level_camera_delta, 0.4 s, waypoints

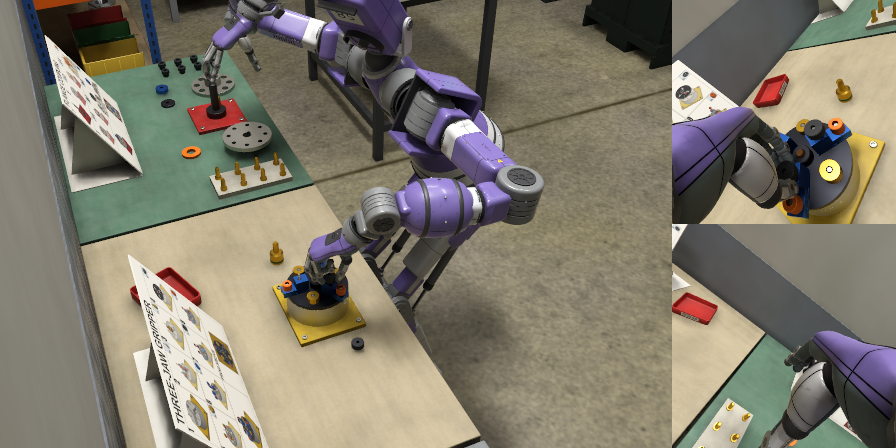R -267 880 1647, 0 100 0, -90 0 -43, 96, tips 15 -12 123, 21 106 124, 4 106 125, -13 107 122. L -37 1092 1150, 1 100 0, 99 -1 -13, 17, tips 15 -31 124, 24 -64 125, 5 -63 125, -10 -42 56. Base. Camera 1211, -1 64 77, 100 2 0

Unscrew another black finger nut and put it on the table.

R500499500500500500500 L500499501500406501486t505464483i497518493m501518491r500500500 B500500500
